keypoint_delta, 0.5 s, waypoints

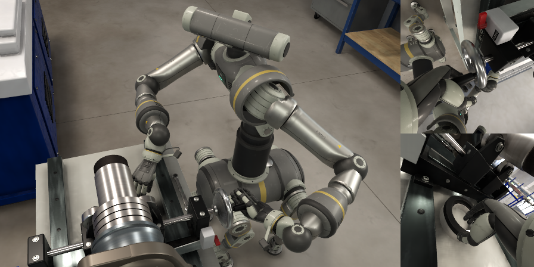R -128 941 716, -7 98 -20, -35 -21 -91, 28, tips 12 18 104, 17 60 106, 3 58 105, -10 62 102, -24 53 92. L 149 795 615, -68 -45 58, 16 -87 -47, 18, tips 12 -23 105, 18 -53 105, 4 -54 105, -10 -54 102, -23 -55 92. Camera 1006, 4 68 74, 100 -6 0

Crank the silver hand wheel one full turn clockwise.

R521444553504502512494496487t501494501i501506500m500508500r500506500l501515499 L500500500497515509503484492t500490500i500510500m500511500r500510500l500510500
